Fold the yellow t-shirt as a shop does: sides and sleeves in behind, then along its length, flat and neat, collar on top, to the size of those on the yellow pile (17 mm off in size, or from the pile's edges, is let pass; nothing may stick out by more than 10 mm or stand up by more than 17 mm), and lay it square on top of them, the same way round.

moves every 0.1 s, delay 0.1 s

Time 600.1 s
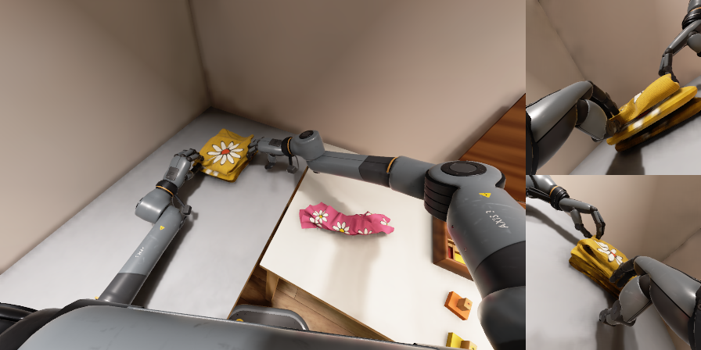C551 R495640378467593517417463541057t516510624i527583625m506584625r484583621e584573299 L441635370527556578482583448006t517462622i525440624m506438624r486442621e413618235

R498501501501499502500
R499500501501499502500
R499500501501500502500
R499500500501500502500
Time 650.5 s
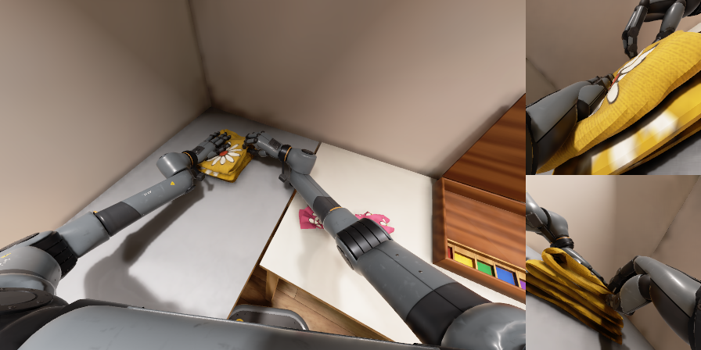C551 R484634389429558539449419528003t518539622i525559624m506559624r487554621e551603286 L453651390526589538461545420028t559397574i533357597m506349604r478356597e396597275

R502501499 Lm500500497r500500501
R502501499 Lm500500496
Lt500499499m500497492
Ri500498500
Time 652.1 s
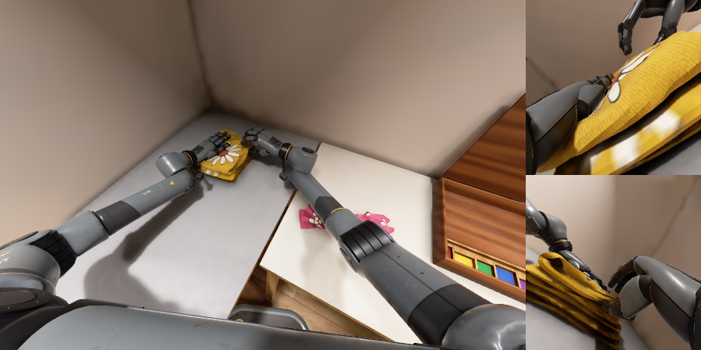C551 R484631389429558539449419528030t516524624i526571624m506571624r485571621e553604285 L453651390526589538461545420028t558397573i533357597m506347601r478358600e396596276

R501501500t500496500i500503500m500503500r500503500 Lr500497493
R502500499499501499500t500492500i501507500m500507500r499507500 Lr500497494
R503500499t500496500i500503500m500503500r500503500 L500501499r500499497
R503501499500501499500t500494500i500505500m500506500r499505500 Lr500501502
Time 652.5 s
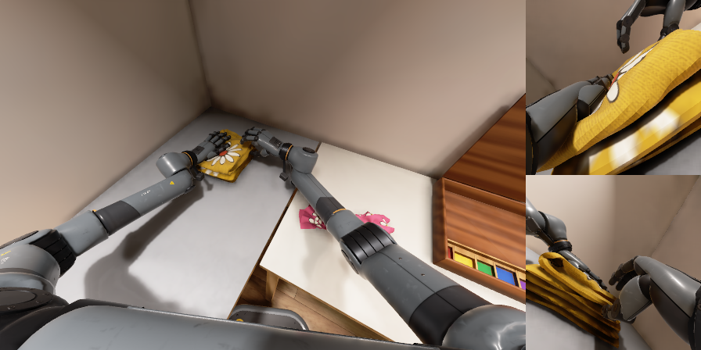C551 R485631388430559539448419529043t516517624i526577624m506577624r485577621e554605284 L453652390526589537460545420028t557397574i533357597m506347601r478354592e396596276

R503501498m500503500 Lt501500500r500501504
R504501497499501499500t500496500i500504500m500504500r500504500 Lr500501504
R507501496i500503500m500503500r500503500 Lr500502504
R509501496500501499500
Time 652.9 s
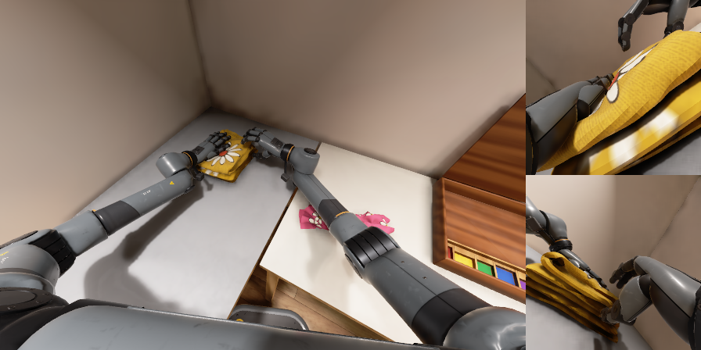C551 R487632387431560540448420530052t516512624i527581624m506581624r484581621e556606283 L453652390526589537460545420028t558397574i533357597m506347601r478355595e396596276

R511501495500501499500t501498500i500502500r500502500 Lm500500501
R512501494499501499500m500501500 Lr500501502
R512501493499501500500
R512501494500501500500
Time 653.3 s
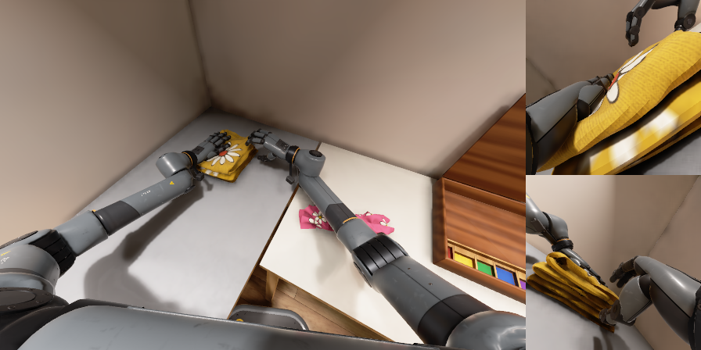C551 R491632385432562540447421532056t517510624i527583624m506583624r484583621e560609279 L453652390526589537461545420028t559397574i533357597m506347601r478355597e396596276

R512501494500502499500 L500501500500500500500m500501501
R512500494 Lt499500500
R512500493499501499500
R513500492499501500500
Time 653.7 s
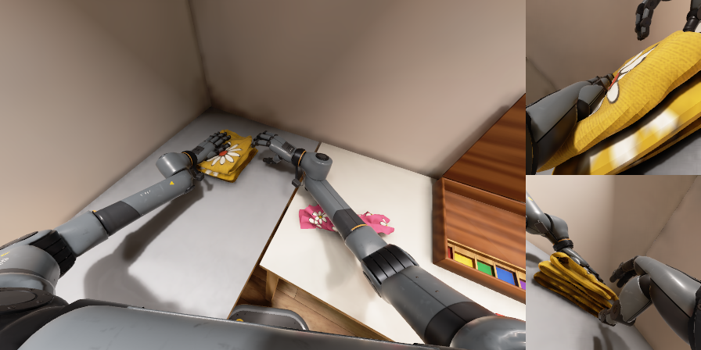C551 R497632383434562542447422533057t517510624i527583624m506583624r484583621e565612275 L453652390526589537461545420028t558397574i533357597m506347602r478356597e396596275

R513501492500502500500
R513501492500502500500
R513500492 Lr500501500
R514500491499501499500
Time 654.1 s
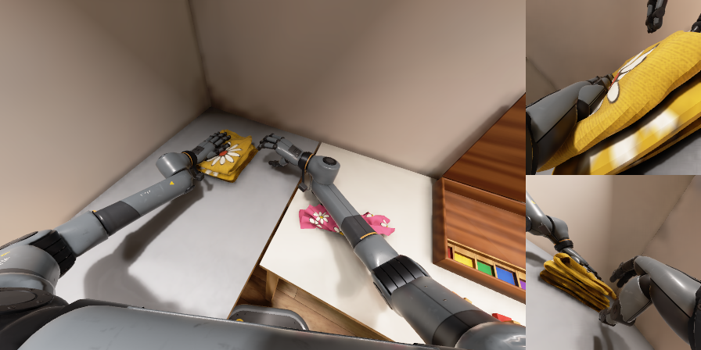C551 R503633379435563543448422535057t517510624i527583624m506583624r484583621e570614271 L453652390526589537461545420028t557397574i533357597m506347602r478356597e396596275

R511500493499502499500 Lr500501500
R505500496500501500500
Lt500500499
hold
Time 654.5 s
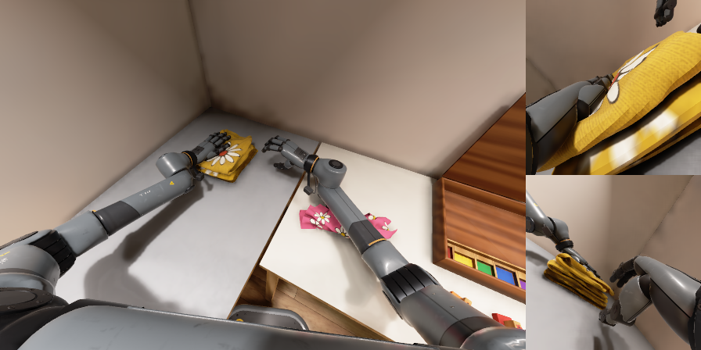C551 R506632377436564544448423536057t517510624i527583624m506583624r484583621e574615267 L453652390526589537461545420028t557397574i533357597m506347602r478356597e396596276

R500501501 Lr500501501
Lt499500500
Lt497499500
Lt496498501
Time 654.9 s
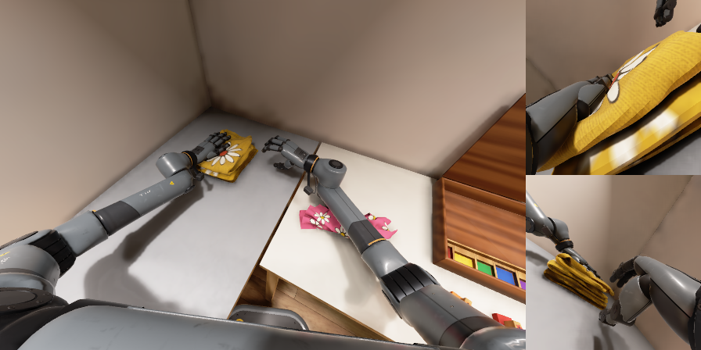C551 R506633377436564544448423536057t517510624i527583624m506583624r484583621e574615267 L453652390526589537461545420028t557397573i533357597m506347602r478356597e396596275

Lt495498501r500501502
Lt498500500
Lr500501502
R500500500 Lt501501500m500501500
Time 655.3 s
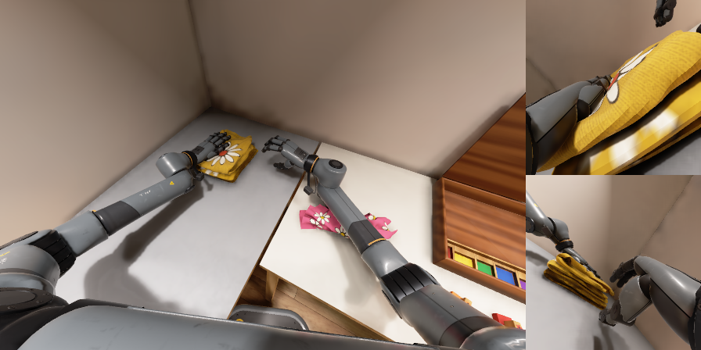C551 R506633377436564544448423536057t517510624i527583624m506583624r484583621e574615267 L453652390526589537461545420026t553395574i533357597m506347602r478356597e396596275

Lt500500501
Lt501500500
Lm500499500
hold
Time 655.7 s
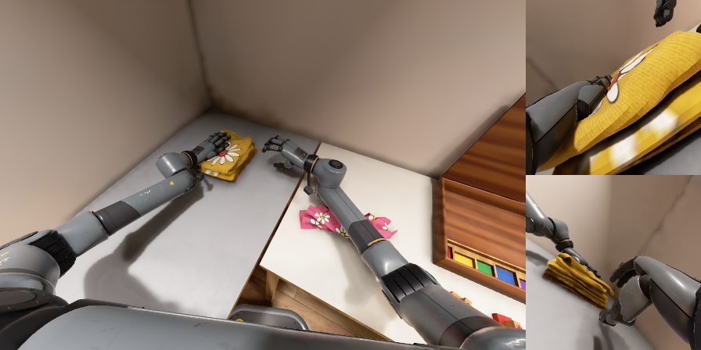C551 R506633377436564544448423536057t517510624i527583624m506583624r484583621e574615267 L453652390526589537461545420026t554396574i533357597m506348601r478356597e396596275

Lt499500500
Lm500501501
Lr500501501
Lt499499500
Lt499499500
Lt499500500m500501500
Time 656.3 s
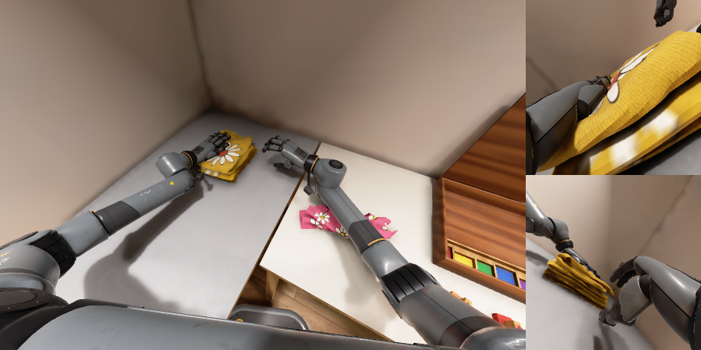C551 R506633377436564544448423536057t517510624i527583624m506583624r484583621e574615267 L453652390526589537461545420026t553395574i533357597m506347601r478356597e396596275

Lt500501500
Lt501501500r500501500
Lt499500500r500501500
Lt499499500m500500501r500500501
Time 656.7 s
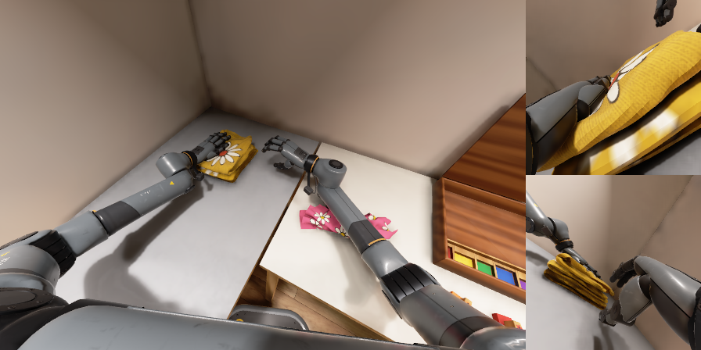C551 R506633377436564544448423536057t517510624i527583624m506583624r484583621e574615267 L453652390526589537461545420027t552396574i533357597m506348601r478356597e396596275

Lr500500501
hold
Lt501500500
Lr500501500
